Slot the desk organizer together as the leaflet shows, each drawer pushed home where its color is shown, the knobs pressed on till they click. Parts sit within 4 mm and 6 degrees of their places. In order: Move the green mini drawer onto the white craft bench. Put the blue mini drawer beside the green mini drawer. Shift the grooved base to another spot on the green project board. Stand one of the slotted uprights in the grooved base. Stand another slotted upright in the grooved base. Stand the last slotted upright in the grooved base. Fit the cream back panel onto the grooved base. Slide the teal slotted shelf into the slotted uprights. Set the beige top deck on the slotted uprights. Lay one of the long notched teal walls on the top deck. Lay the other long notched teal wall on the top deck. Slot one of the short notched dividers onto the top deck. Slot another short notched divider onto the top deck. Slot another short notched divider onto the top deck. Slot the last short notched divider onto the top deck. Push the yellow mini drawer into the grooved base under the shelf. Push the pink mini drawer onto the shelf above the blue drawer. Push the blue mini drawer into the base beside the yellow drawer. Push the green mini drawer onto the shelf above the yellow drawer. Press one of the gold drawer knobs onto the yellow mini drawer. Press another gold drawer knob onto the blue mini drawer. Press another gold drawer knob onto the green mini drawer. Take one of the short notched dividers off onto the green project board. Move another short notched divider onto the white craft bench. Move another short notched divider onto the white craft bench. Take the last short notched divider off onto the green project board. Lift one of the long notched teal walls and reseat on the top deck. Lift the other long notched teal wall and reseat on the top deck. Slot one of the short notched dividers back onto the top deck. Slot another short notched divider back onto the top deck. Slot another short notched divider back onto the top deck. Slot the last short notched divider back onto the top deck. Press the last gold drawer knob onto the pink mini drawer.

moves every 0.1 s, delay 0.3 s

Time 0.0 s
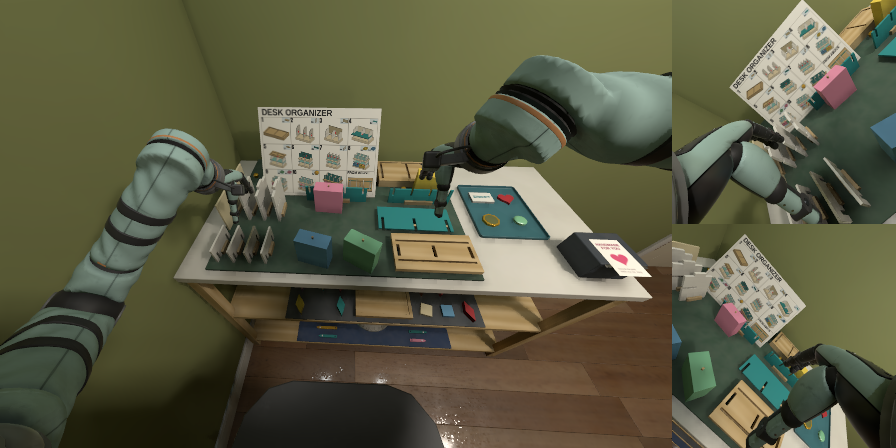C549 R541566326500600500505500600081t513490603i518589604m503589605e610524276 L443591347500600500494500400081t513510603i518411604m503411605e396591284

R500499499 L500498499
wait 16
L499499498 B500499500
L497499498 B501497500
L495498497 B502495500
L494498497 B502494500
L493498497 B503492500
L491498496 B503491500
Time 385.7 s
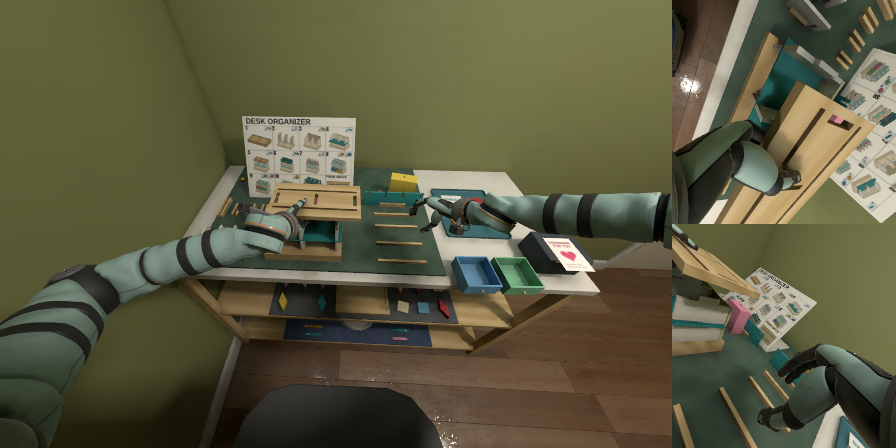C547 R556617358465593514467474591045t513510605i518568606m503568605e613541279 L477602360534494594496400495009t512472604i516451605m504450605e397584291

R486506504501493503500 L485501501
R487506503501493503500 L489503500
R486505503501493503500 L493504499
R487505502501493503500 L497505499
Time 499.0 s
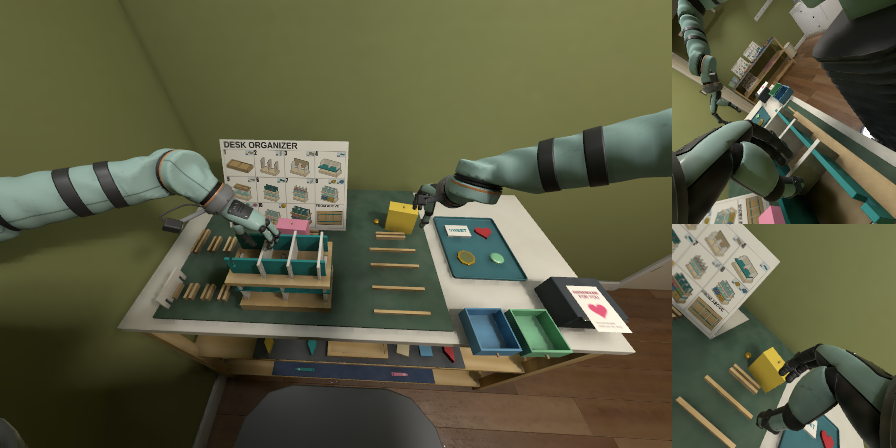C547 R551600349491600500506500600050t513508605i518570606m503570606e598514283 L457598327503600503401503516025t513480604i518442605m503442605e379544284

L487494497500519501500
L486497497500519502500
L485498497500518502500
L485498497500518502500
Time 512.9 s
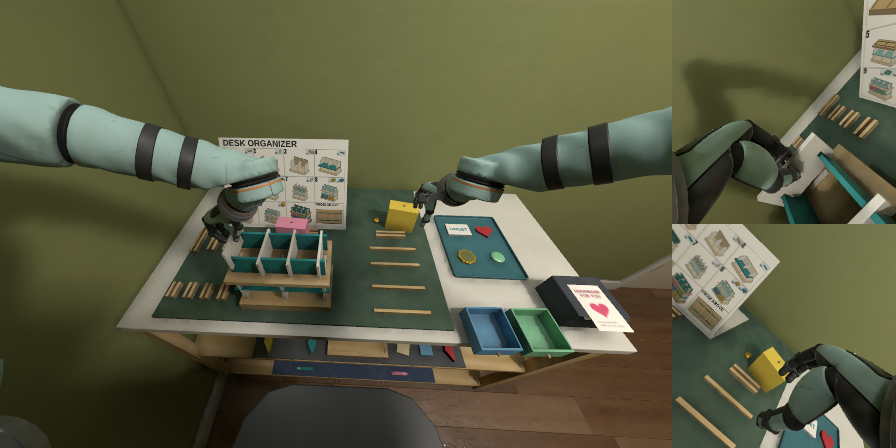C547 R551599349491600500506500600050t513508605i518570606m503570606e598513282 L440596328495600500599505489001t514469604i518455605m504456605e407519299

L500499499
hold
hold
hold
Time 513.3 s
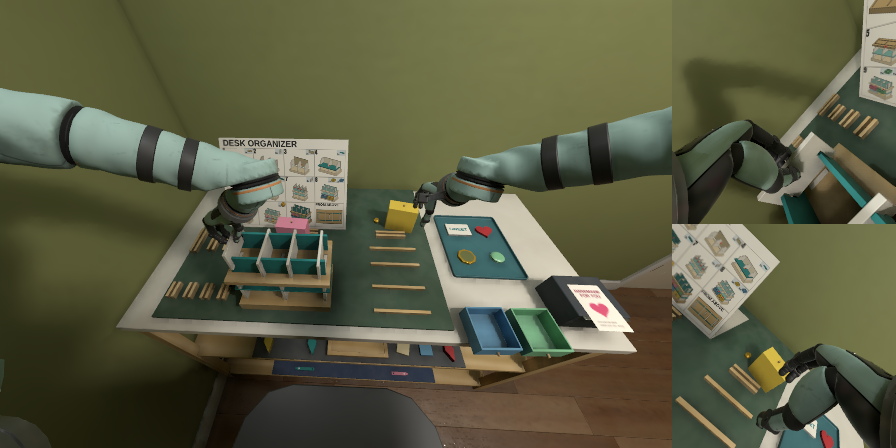C547 R551599349491600501506500600050t513508605i518570606m503570606e598513282 L440596328495600500599505489001t514469604i518455605m504456605e407520300

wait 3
L499499499500501500500
L500498498500502499500
L500498498500503499500
L500498498500503499500
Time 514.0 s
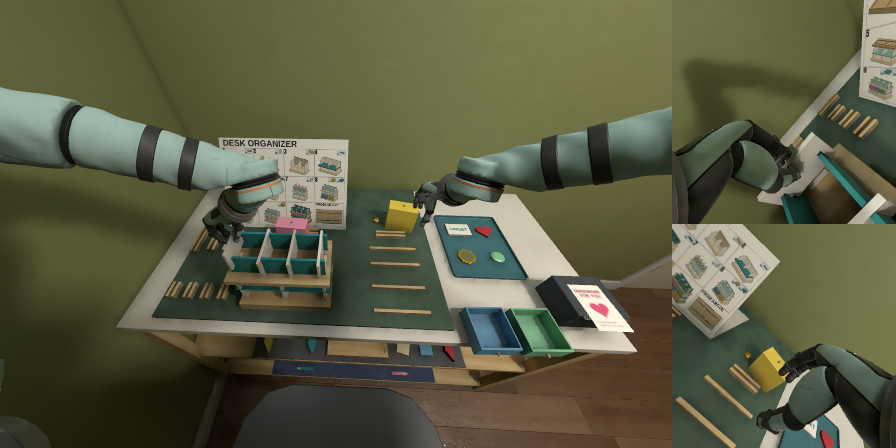C547 R551599349491600500506500600050t513508605i518570606m503570606e598513282 L440596329495600500599505488001t514469604i518455605m504456605e407520300

L500498498500502499500
L500499498
L500500499
L500500499
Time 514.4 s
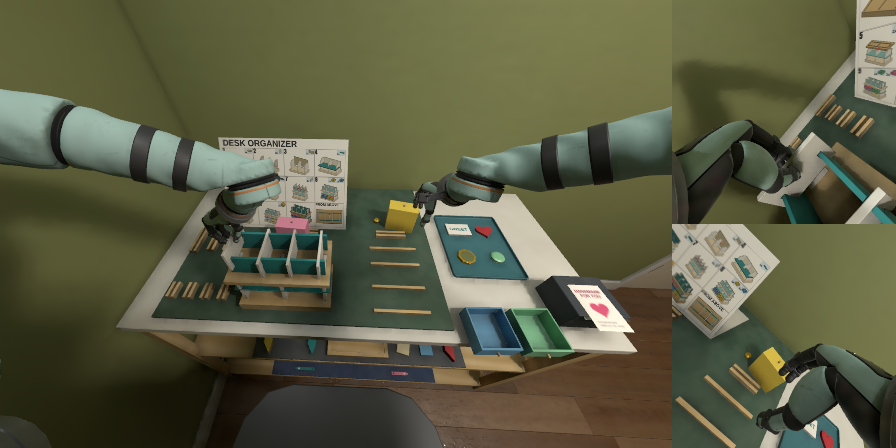C547 R551599349491600500506500600050t513508605i518570606m503570606e598513282 L440596328496600500599504484001t514469604i518455605m504456605e406519299

L500500499
L500500499
L499501499
L499503499
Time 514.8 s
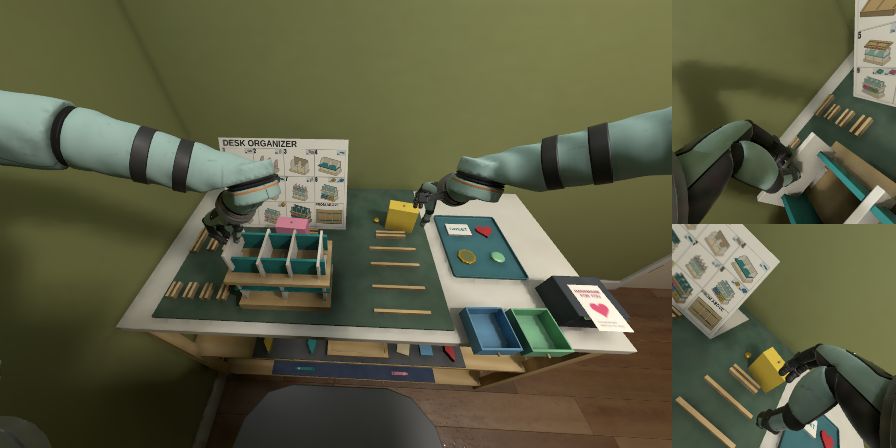C547 R551599349491600500506500600050t513508605i518570606m503570606e598513282 L440596328497600500599503484001t514469604i518455605m504456605e406520299

L500504499t500487495m499506497
L500504498
L500503498
L500503499
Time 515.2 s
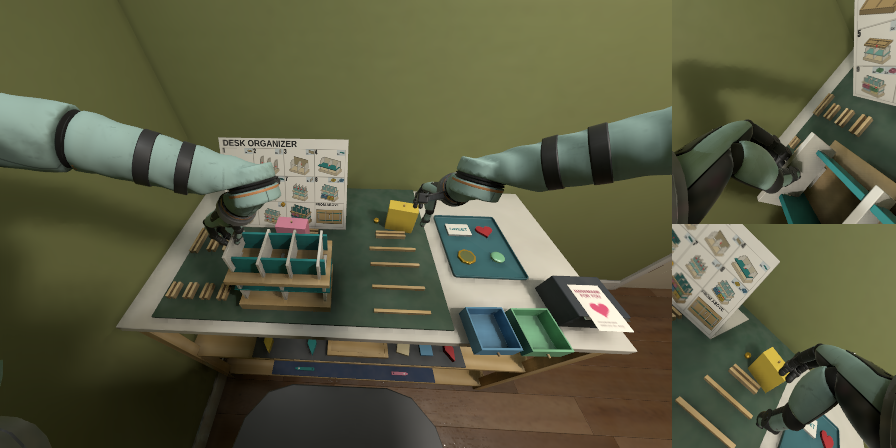C547 R551599349491600500506500600050t513508605i518570606m503570606e598513282 L440598328497600500599503484001t514469604i518455605m504456605e406520299

L500503499
L500503499
L500503499
L499503498
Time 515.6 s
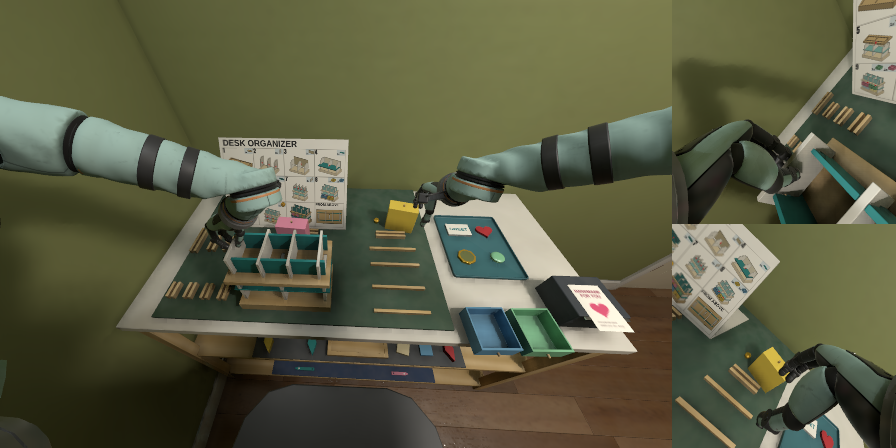C547 R551599349491600500506500600050t513508605i518570606m503570606e598513282 L440600328497600500599503484001t513469604i518455605m503456605e406522300

L499502499
L500501499
L500501499
L500501499
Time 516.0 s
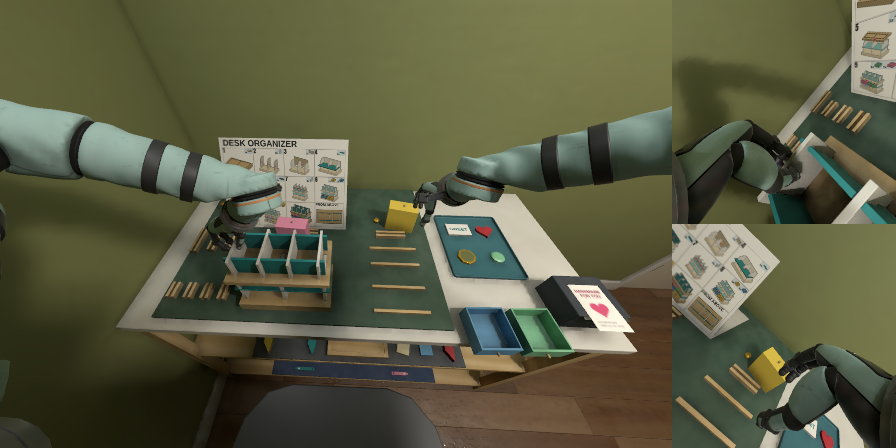C547 R551599349491600500506500600050t513508605i518570606m503570606e598513282 L440602328497600500599503484001t513469604i518455605m503456605e406523300

L500501499
L499501499
L499501499
L500499499
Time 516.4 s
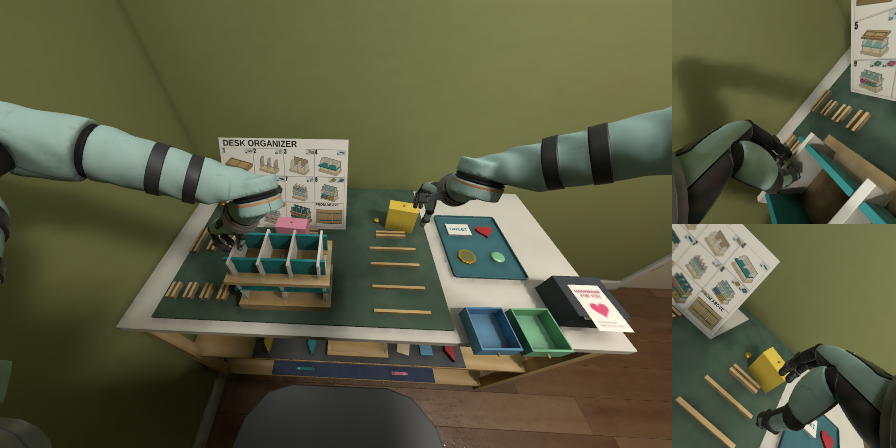C547 R551599349491600500506500600050t513508605i518570606m503570606e598513282 L440603328497600500599503484001t513469604i518455605m503456605e406524301

hold
Lt499487495
hold
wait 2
Lt500488496i499506498m501505498
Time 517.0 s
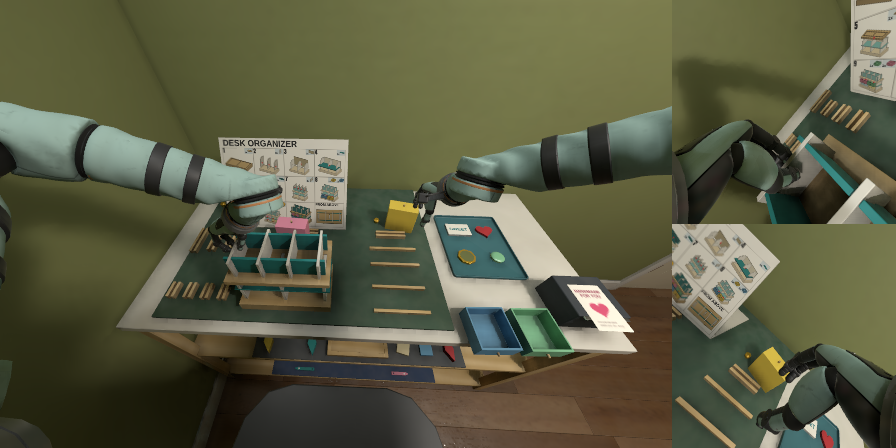C547 R551599349491600500506500600050t513508605i518570606m503570606e598513282 L440603328497600500599503484001t513469604i518455605m503456605e406524301

Lt500495498i500503499m501502499
Lt500501500i501500500m500500499
Lt500501500i500499500m500499500
Lt500501500i500498500m499498500
Lt500502500i500498500m500498500
Lt500504500i500496500m500496500
Lt500510500i500490500m500488500
Lt500507500m500489500
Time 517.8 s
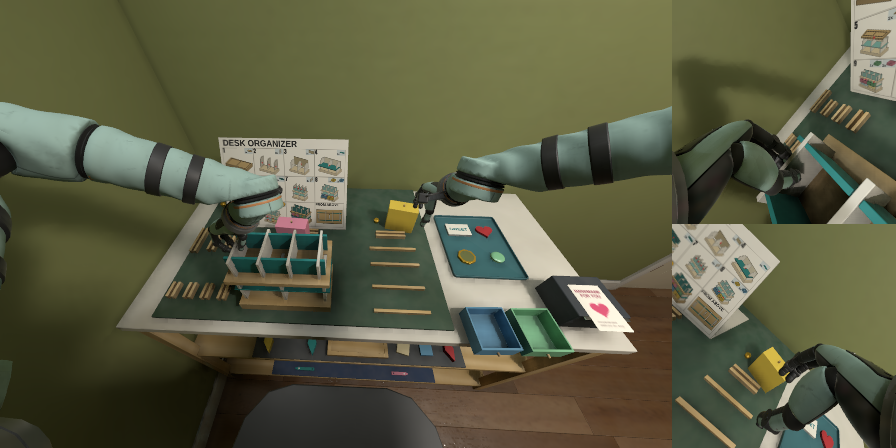C547 R551599349491600500506500600050t513508605i518570606m503570606e598513282 L440603328497600500599503484005t513471604i518453605m503454605e406524301

Li499493500m501492500
hold
hold
hold
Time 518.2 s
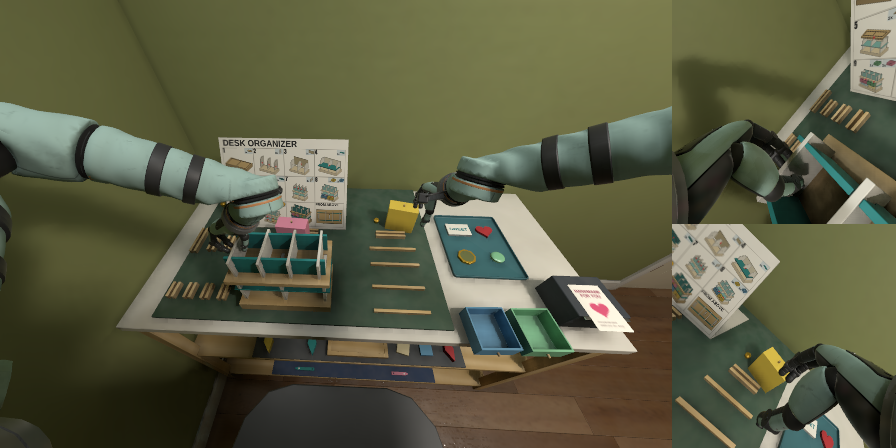C547 R551599349491600500506500600050t513508605i518570606m503570606e598513282 L440603328497600500599503484023t513479604i518444605m503443605e406524301

L500495499
L500490499
L500484498
L499480498
L500477499
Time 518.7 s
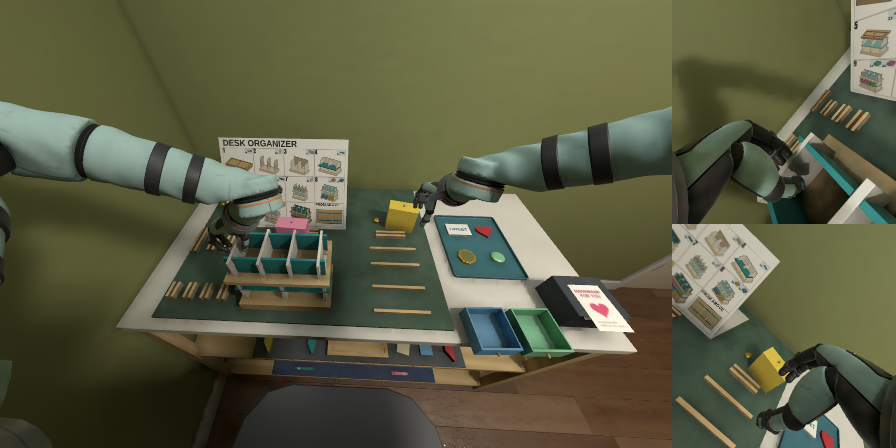C547 R551599349491600500506500600050t513508605i518570606m503570606e598513282 L440602328497600500599503484025t513480604i518442605m503442605e406523301

L500477499
L500484499
L500493499
hold
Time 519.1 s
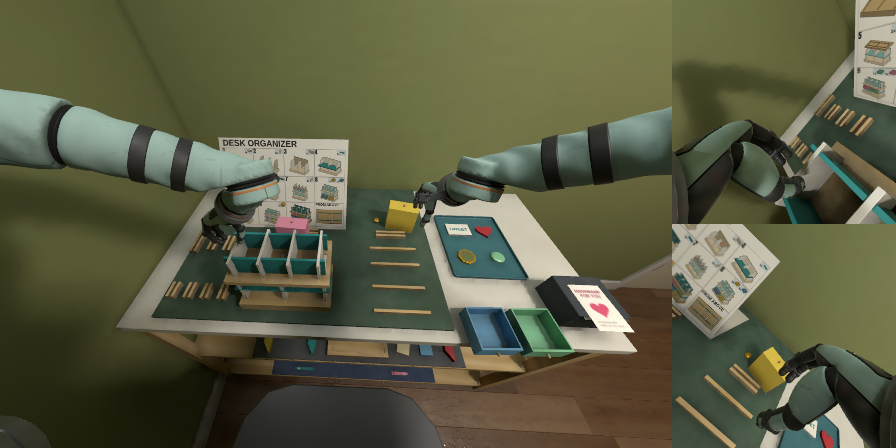C547 R551599349491600500506500600050t513508605i518570606m503570606e598513282 L440595328497600500599503484025t513480604i518442605m504442605e405518298

hold
hold
R500498500 L500498500500502500500
R500499501i500501500m500501500 L500498502500503500500t500501500i500499500m500499500
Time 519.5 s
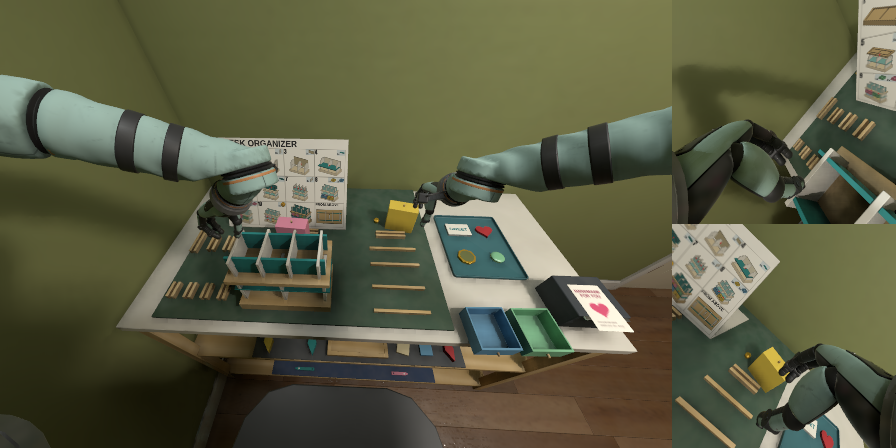C547 R551599349491600500506500600050t513508605i518570606m503570606e598513282 L440591328497600500599503484025t513480604i518442605m504442605e405516297

R500500502500501500500 L501499503499505499500
R501501504t500499500 L502499505498508498500t500503500i500497500m500498500
R501501507500502499500 L503499507497511498500m500498500
R500501509t500499500i500501500m500501500 L503499509497513498500t500503500i500497500m500497500
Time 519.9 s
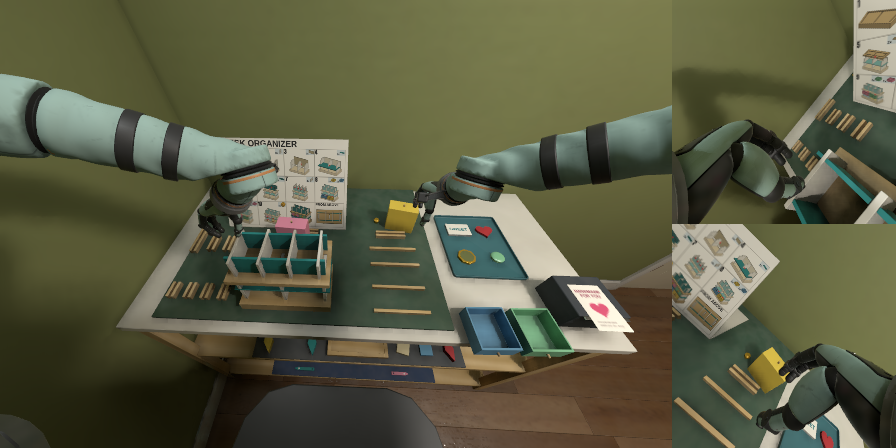C547 R551599350491600500506500600051t513508605i518571606m503571606e598513282 L441591329497600500598503481026t513480604i518441605m503441605e405516297

R500502509500502499500 L503499510497513497500
R500502509t500498500i500502500m500502500 L504500510497514497500t500503500i500497500m500497500
R501502509501502499500 L504500510497514497500
R501502509501502499500 L504499510497514497500t500503500i500497500m500497500
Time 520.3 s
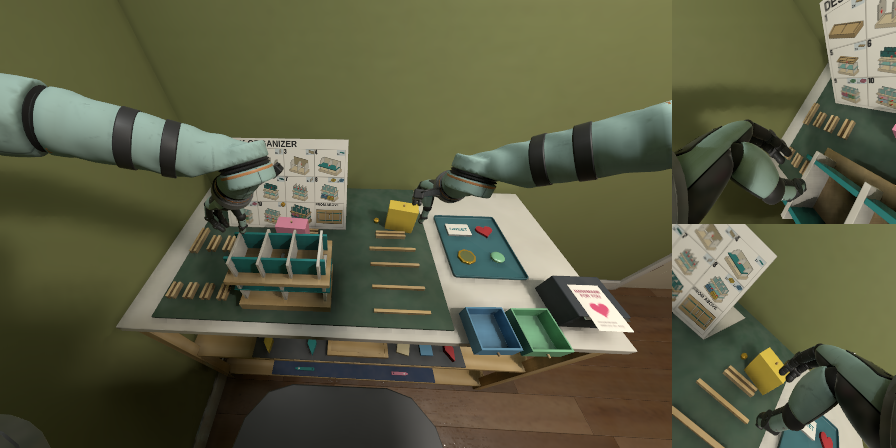C547 R552600353492600500508500600052t513507605i518571606m503572605e596514284 L442591333500600495593499464032t513483604i518438605m503438605e405516296

R501502509500502499500m500501500 L504499510497515497500t500503500
R501502509500502499500t500499500i500501500m500501500 L504500510497515497500i500498500m500497500
R501502509 L504500510497514497500t500503500i500498500
R501502510501502500500t500498500i500502500m500502500 L504500510497514497500i500497500m500498500
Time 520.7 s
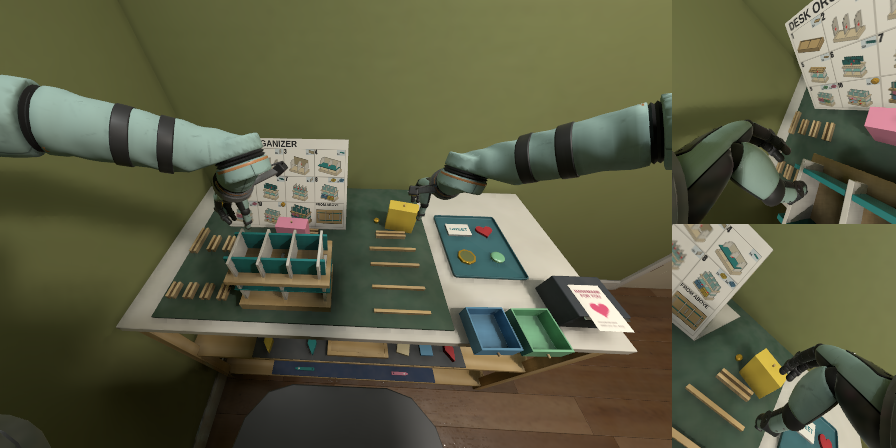C547 R552602358494600501511500599055t512506605i518573606m503573605e594516287 L444591338502599490583492445038t513486604i518435605m503435605e403516296

R501502509500502499500 L505499511497514497500t500503500i500497500m500497500
R501502509500502499500 L505500511497514497500m500498500
R500503510501502499500 L505502511497514497500t500504500i500497500m500497500
R500504511501502499500t500499500i500501500m500501500 L506503512497514497500t500503500
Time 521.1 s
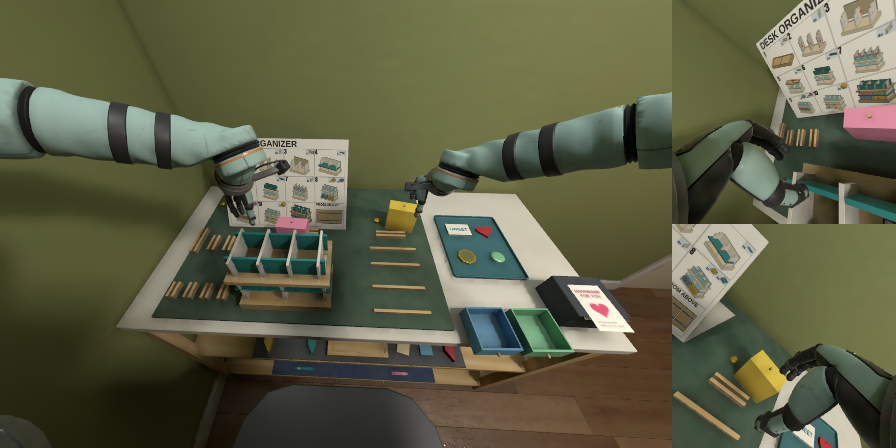C547 R553604362494600501514500599058t512504605i518574606m503575605e591518290 L446592342503599484569486429043t513488604i518433605m503433605e402518296

R501505511500502499500 L507505512497514497500t500504500i500496500m500496500
R501505511500502499500t500498500i500502500m500502500 L508508512497514497500t500502500i500498500m500498500
R501506512500503499500 L509510513497514496500t500504500i500496500m500496500
R501506512 L511512514497514496500t500502500i500498500m500498500
